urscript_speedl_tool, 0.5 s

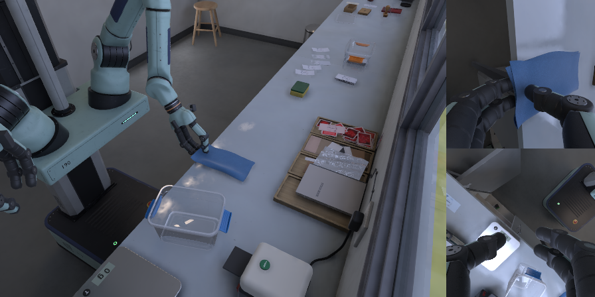R -430 479 395, 0 100 0, -18 0 98, 44, tips 0 -34 176, 15 32 178, -15 32 178. L -86 756 829, 49 82 -29, 71 -57 -41, 11, tips 0 17 176, 15 -16 178, -15 -16 178. Camera 773, 0 67 74, 100 0 0

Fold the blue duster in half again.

speedl(in_tool([0.000, 0.000, 0.000, 0.00, 0.00, 0.00]), a=5) # right
rq_move(180) # right
set_thumb([0.000, 0.000, 0.000]) # right
set_index([0.000, 0.000, 0.000]) # right
set_middle([0.000, 0.000, 0.000]) # right
speedl(in_tool([0.001, -0.001, -0.003, 0.00, 0.00, 0.00]), a=5) # left
rq_move(255) # left
set_thumb([0.000, -0.015, 0.000]) # left
set_index([0.000, 0.017, 0.000]) # left
set_middle([0.000, 0.014, 0.000]) # left
